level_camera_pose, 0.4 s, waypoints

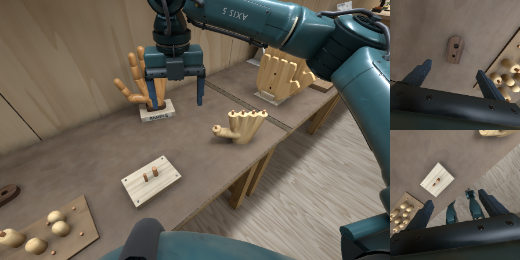R -42 235 348, 0 100 0, 99 0 13, 95. L -635 403 249, 0 100 0, 79 0 -61, 95. Base. Camera 556, 0 69 73, 100 0 0
R490559337500600500599500513095 L341601312500600500579500439095 B500500500

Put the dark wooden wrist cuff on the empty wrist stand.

R500563344500600500599500483065 L341621312500600500579500439086
